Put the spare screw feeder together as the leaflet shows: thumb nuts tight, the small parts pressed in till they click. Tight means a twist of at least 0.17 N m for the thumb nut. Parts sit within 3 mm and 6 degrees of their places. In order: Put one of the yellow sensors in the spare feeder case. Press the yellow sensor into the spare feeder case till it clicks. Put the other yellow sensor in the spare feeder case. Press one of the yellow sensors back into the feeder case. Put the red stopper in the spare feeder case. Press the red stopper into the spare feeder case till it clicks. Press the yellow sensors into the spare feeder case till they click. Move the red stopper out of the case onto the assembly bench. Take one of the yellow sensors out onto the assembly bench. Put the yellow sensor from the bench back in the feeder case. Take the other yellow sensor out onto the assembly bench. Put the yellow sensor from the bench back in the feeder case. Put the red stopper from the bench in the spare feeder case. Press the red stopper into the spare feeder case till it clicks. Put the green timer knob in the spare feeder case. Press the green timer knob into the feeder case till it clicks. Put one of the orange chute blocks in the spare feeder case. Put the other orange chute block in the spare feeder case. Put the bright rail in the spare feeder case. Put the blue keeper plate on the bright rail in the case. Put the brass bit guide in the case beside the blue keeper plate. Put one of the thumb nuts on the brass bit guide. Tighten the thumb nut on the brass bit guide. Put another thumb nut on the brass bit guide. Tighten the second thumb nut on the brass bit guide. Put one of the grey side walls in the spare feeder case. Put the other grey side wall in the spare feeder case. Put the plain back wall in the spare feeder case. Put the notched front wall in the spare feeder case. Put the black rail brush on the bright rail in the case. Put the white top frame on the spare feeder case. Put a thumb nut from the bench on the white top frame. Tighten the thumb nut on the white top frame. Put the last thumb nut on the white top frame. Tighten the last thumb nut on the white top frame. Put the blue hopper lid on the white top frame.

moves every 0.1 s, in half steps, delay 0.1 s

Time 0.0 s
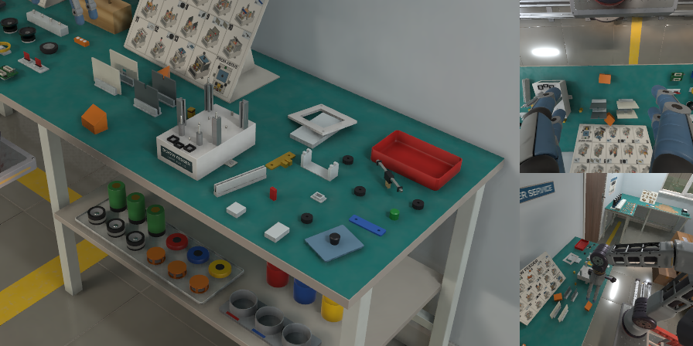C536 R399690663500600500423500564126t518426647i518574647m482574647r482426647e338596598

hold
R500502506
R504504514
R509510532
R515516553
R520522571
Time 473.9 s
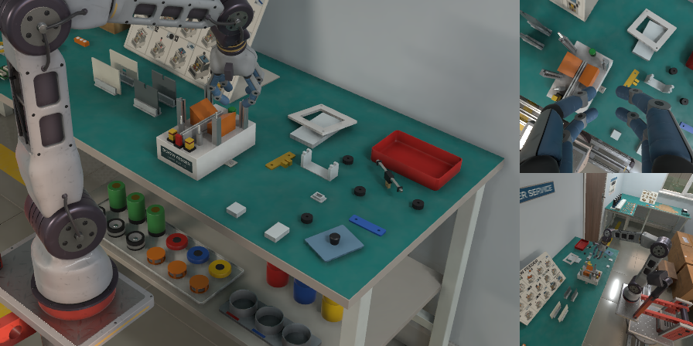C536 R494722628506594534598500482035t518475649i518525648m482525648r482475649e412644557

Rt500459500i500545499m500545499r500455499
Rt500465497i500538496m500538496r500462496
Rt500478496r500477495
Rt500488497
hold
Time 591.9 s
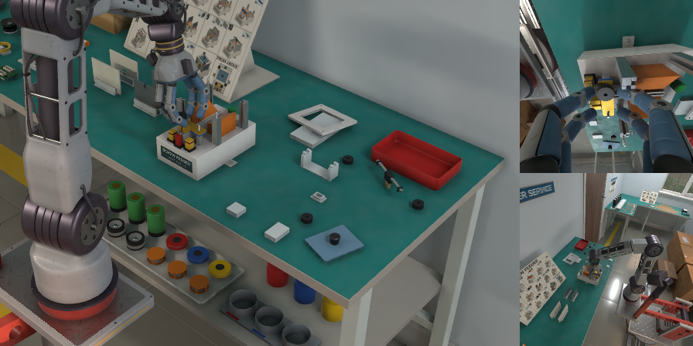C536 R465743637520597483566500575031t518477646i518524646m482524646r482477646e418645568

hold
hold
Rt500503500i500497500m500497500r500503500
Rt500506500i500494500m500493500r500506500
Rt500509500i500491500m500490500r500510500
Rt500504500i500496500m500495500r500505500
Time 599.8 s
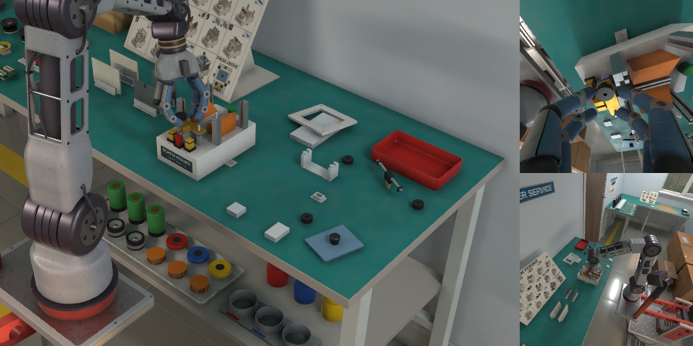C536 R465742637515597479581500558031t518476647i518524647m482523646r482477646e419645571

R503500503500464500500
R501500501500472500500
R500500503500482500500
R500500500500492500500
R500500500
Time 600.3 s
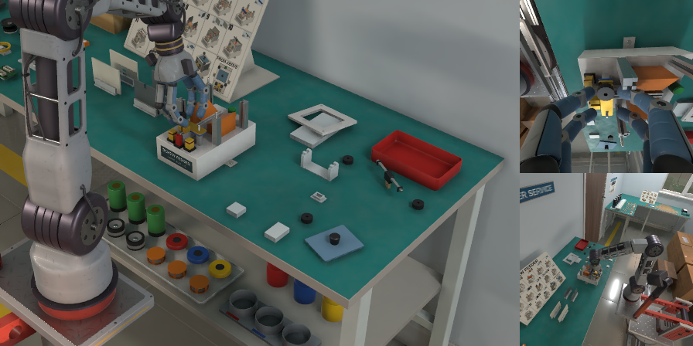C536 R465743638520597483565500576031t518476647i518524647m482523646r482477646e418645569

hold
hold
Rt500504500i500497500m500497500r500503500
Rt500507500i500493500m500494500r500506500
Rt500505500i500490500m500491500r500509500
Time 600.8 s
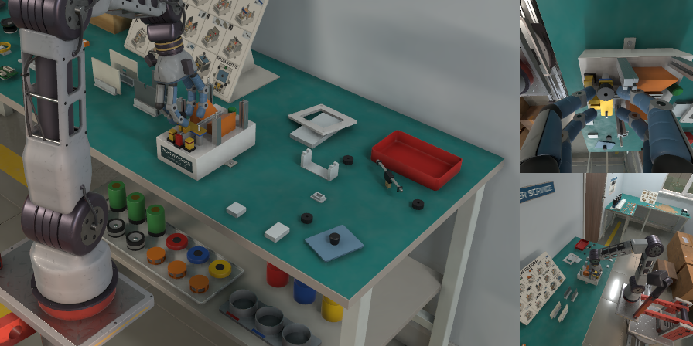C536 R465743638520597483565500576025t518480647i518521647m482521646r482479646e418645568

Rt500505500i500495500m500496500r500504500
Rt500500499i500500499m500496500r500504500
Rt500506498i500492497m500495498r500505498
Rt500514494i500480492m500483493r500517493
Rt500522490i500469485m500474486r500526486
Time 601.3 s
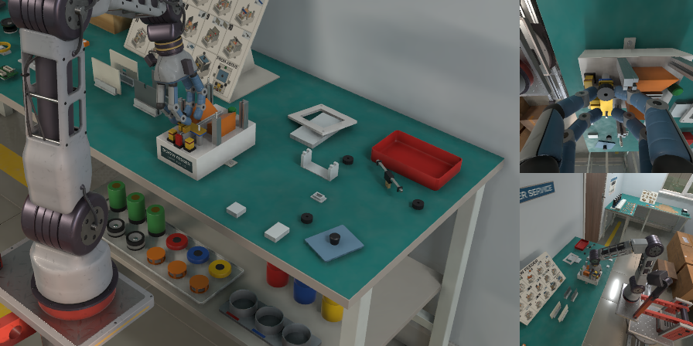C536 R465743638520597483565500576020t518482647i518517646m482510644r482490644e418645568

R500500500500502500500t500524489i500467483m500476486r500524486
R500500500500508500500m500480489r500519489
R499498499500516500500m500481490
R499498499500526500500
R499500499500534500500
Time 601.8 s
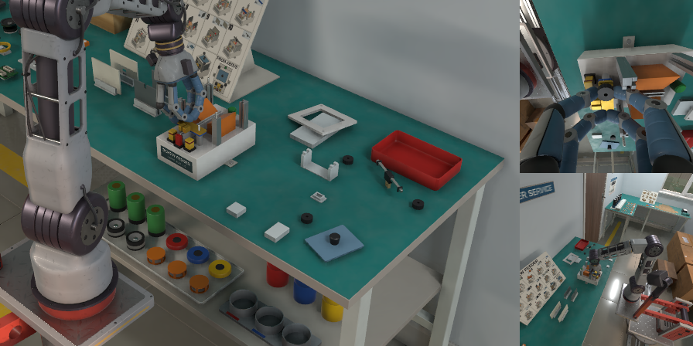C536 R465743637518597481572500569018t518483646i518517646m482505642r482495642e419645569

R497500497500540500500
R497500497501540499500
R496500499501540499500
R496500499500540500500
R496500499501542501500
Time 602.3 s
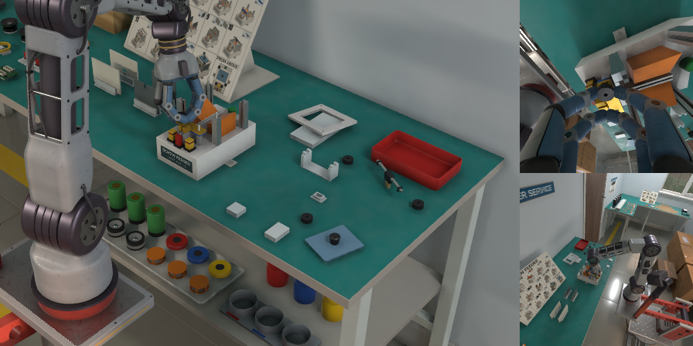C536 R464743637511596476591499541018t518483646i518516646m482505642r482495642e420646572

R496500499501542501500
R496500499500540500500
R496500499500540500500
R496500499500540500500
R496500499500540500500
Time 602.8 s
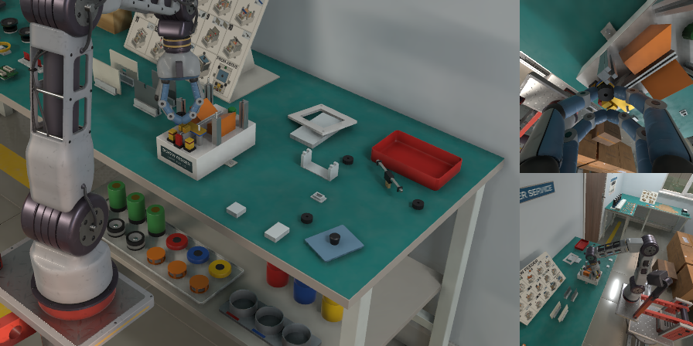C536 R463743636502597475600500507018t518483646i518517646m482505642r482495642e422646574

R494500500500540500500
R494500500500540500500
R496500502500540500500
R496500502500540500500
R496498502500540500500
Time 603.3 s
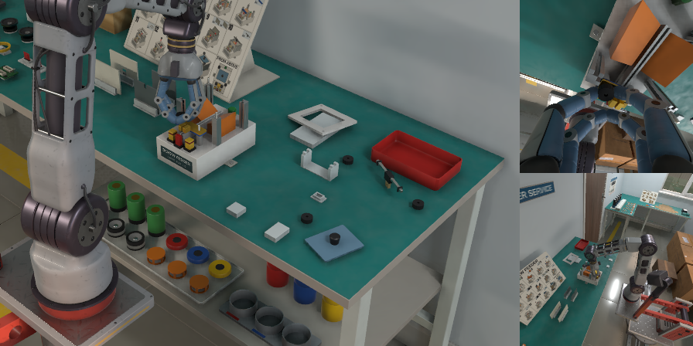C536 R461743636494597475596499473018t518483646i518517646m482505642r482495642e423646575

R496498502500540500500
R496500502500540500500
R496500504500540500500
R496500504500538500500
R497500503500532500500
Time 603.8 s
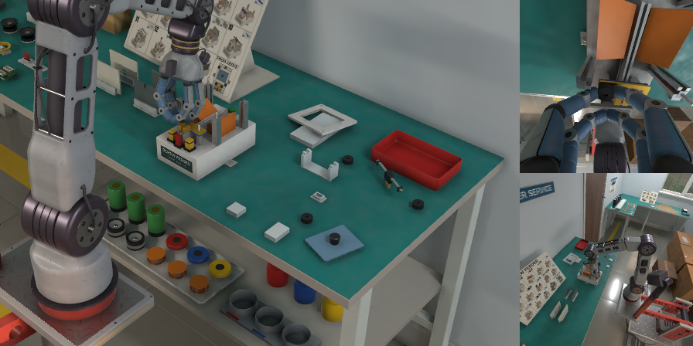C536 R460743637485597478581499442018t518483646i518517646m482505642r482495642e424646576

R497500503500522500500
R499500501500514500500
hold
hold
Rt500517493i500475489m500486493r500515493
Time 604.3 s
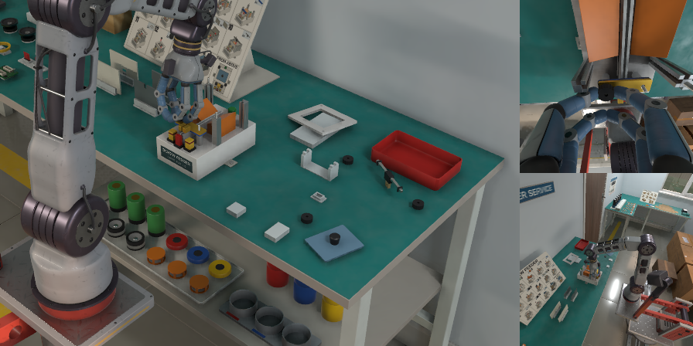C536 R460743637483597480574499433020t518482647i518518647m482506643r482494643e424646575

Rt500506498i500491497m500495498r500505498
Rt500499500i500500501m500501500r500500499
Ri500501500r500500499
Rt500499500r500500499
Rm500500499r500499500
Rt500497500i500502500m500502500r500498500
Rt500494500i500505500m500509502r500491502
Ri500506500m500512503r500488503
Rt501498500i500506499m500512503r500488503
Rm500508503r500492503
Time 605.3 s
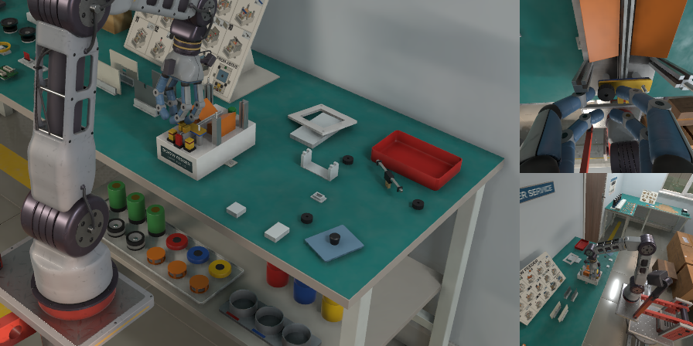C536 R460743637483597480574499433032t518475647i518523647m482516644r482484644e424646575

Ri500501500m500505502r500495502
Rt500501500i500498501m500503501r500497501
hold
Ri500498500
hold
R500500500500498500500i500499500
R500500500500492500500
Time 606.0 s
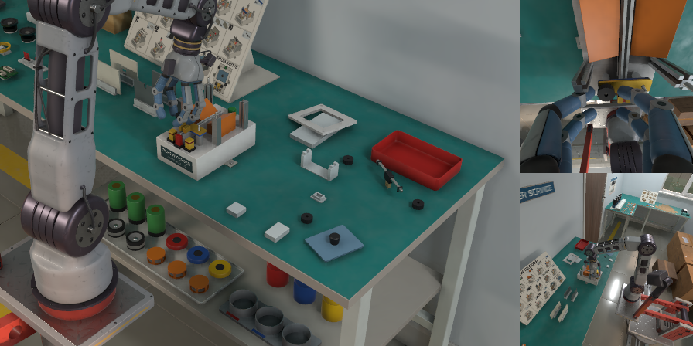C536 R460743637483597480574499433032t519477647i518524647m482523647r482477647e424646575

R501500499500482500500
R503500497500472500500
R503500497500466500500
R503500497500462500500
R503500497500460500500
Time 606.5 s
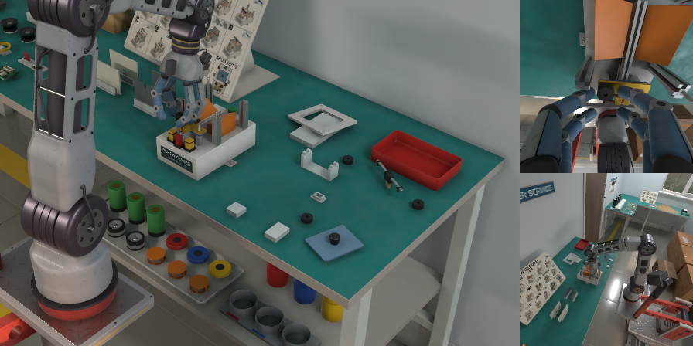C536 R460743637488597477586499449031t519477647i518523647m482523647r482477647e424646575

R504500498500460500500
R504500498500460500500
R506500500500460500500
R504500501500460500500
R504500501500460500500
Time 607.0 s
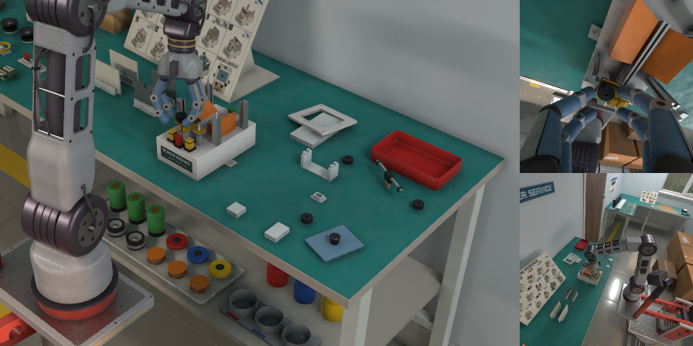C536 R462743636496597474598499482031t519477647i518523647m482523647r482477647e423646575

R503500500500460500500
R504500498500460500500
R503500500500460500500
R504500501500460500500
R504502501500460500500
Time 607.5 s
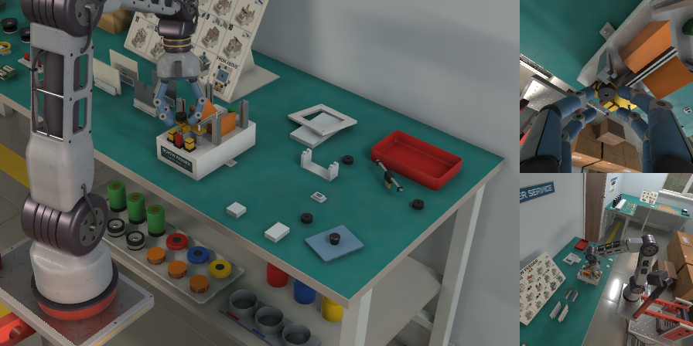C536 R463743636505597475599499517031t519477647i518523647m482523647r482477647e421646574

R504500501500460500500
R504500501500460500500
R504498501500460500500
R504500501500460500500
R504500504500460500500
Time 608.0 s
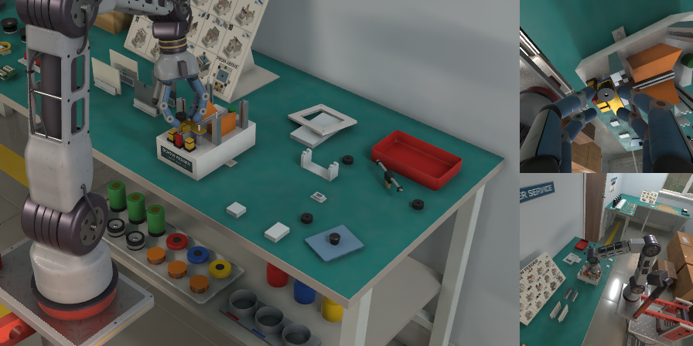C536 R464743637513597478587500549031t519477647i518523647m482523647r482477647e419645571

R504500504500462500500
R503500503500462500500
R501500501500468500500
R501500501500476500500
R501500501500486500500
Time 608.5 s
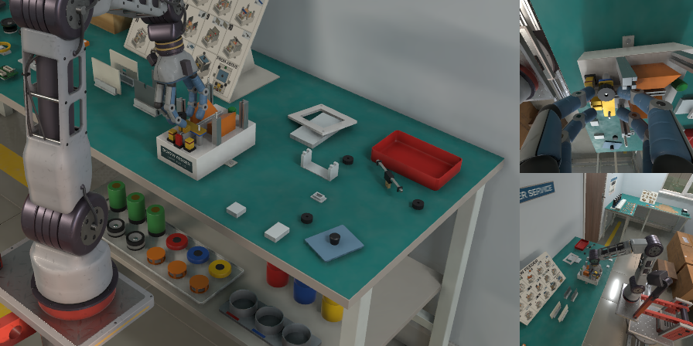C536 R465743637519597483568500574031t519477647i518523647m482523647r482477647e418645568

hold
hold
hold
Rt500504500i500496500m500496500r500504500
Rt500507500i500493500m500495500r500507500
Rt500505500i500495500m500495500r500505500
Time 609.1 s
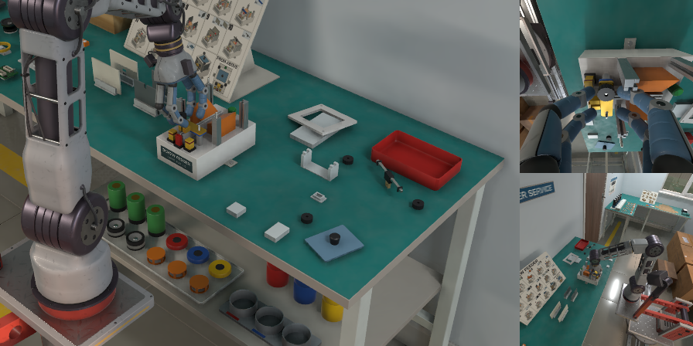C536 R465743637520597483564500576027t519479647i518522647m482522647r482478647e418645568

Rt500505500i500494500m500495500r500505500
Rt500500499i500499500m500495500r500505500
Rt500504498i500493497m500495498r500505498
Rt500513495i500481492m500484493r500516493
Rt500521491i500470486m500475487r500525487
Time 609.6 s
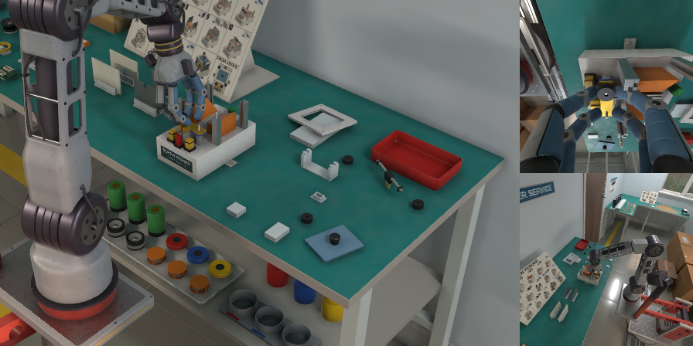C536 R465743638520597483564500576021t519482646i518518647m482514646r482487646e418645568

R500500500500502500500t500523489i500468483m500475486r500525486
R500500500500508500500t500524489i500467483m500480489r500520489
R499498499500518500500
R499498499500528500500
R497498497500534500500
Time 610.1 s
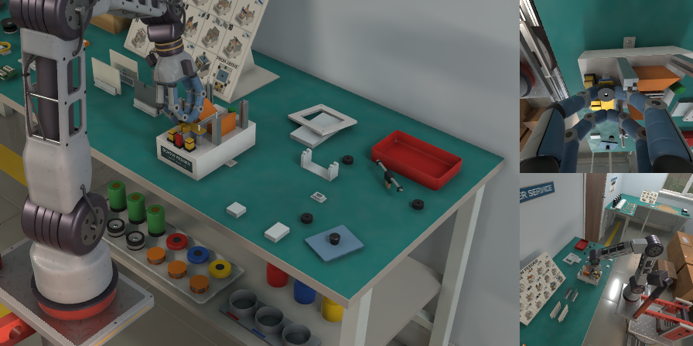C536 R465743637519597482570500571018t519484646i518517646m482505642r482495642e418645569

R496498499500538500500
R496498499500540500500
R497498497500540500500
R497498497500540500500
R497498497500540500500
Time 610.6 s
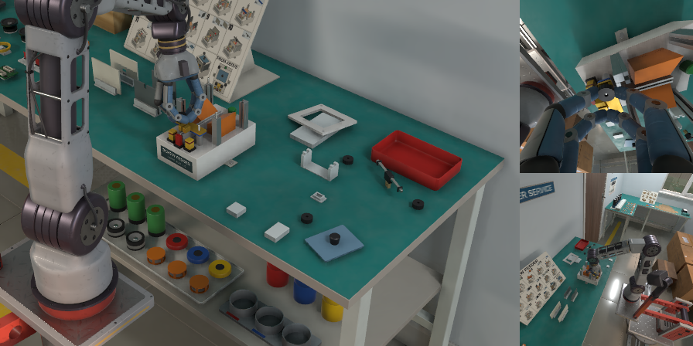C536 R464743636512596476590500544018t519483646i518517646m482505642r482495642e420646572

R496498499500542500500
R496500499501540499500
R496500499503540500500
R497498500501540501500
R497498500500540500500
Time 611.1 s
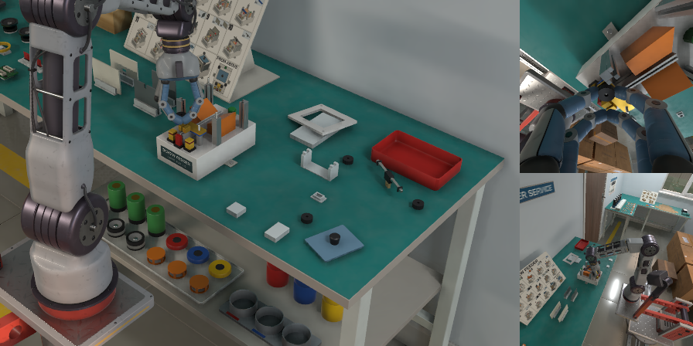C536 R463743636503597475599499511018t519483646i518517646m482505642r482495642e422646574

R497498500500540500500
R496498502500540500500
R496498502500542500500
R496498502500540500500
R496498502500540500500
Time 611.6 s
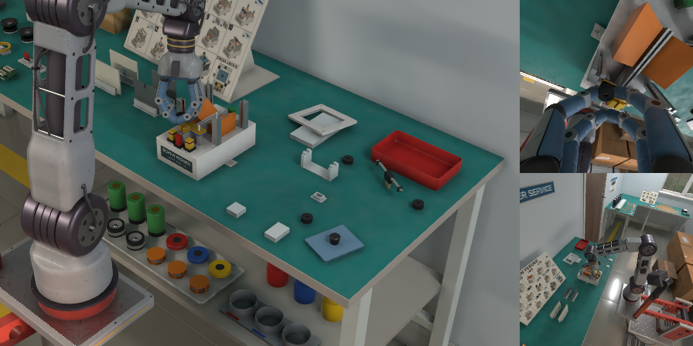C536 R461743636494597475597500476018t519483646i518517646m482505642r482495642e423646575

R496498502500540500500
R496498502500540500500
R496498502500540500500
R497498503500538500500
R497498503500532500500
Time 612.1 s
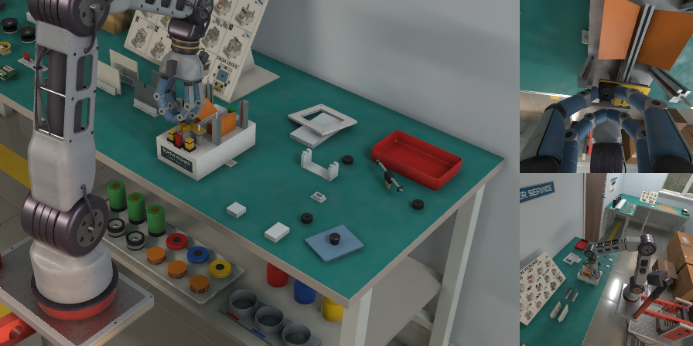C536 R460743637486596478583500444018t519483646i518517646m482505642r482495642e424646576

R499498501501524499500
R499500501501514499500
hold
hold
R500498500500500500500t500518492i500475488m500485492r500515492
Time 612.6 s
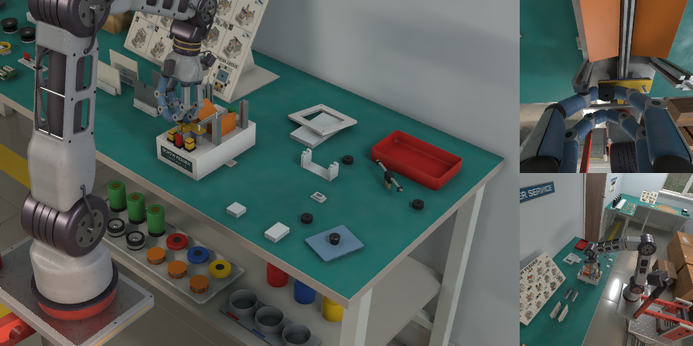C536 R460743637483597480574499433019t519483646i518518646m482506642r482495642e424646575

Rt500506498i500491497m500495498r500505498
Rt500499500i500500501m500500501r500499500
Ri500501500m500501500
R500500500t500499500
Ri500500499m500501499r500500499
Rt500498500i500502500m500502500r500498500
Rt500494500i500505500m500509502r500490502
Ri500506500m500512503r500487503
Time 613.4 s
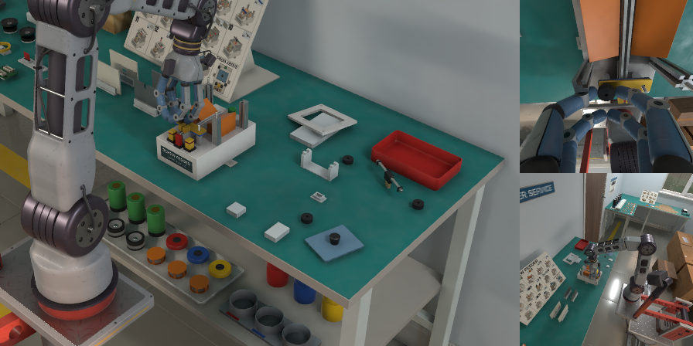C536 R460743637483597481574499433027t519479647i518521647m482510643r482490643e424646575

Rt500497500m500512503r500488503
Rt500501500i500502500m500508502r500492502
Rt500501500m500505501r500495501
Ri500499500r500497501
hold
